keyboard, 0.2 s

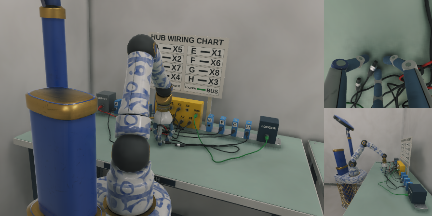R 29 530 1158, 1 100 2, 23 -2 97, 33, tips 0 -30 146, 19 11 146, -19 11 146. Base. Camera 545, 2 31 95, 100 -6 0

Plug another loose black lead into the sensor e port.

> r1 thumb 0 1 0
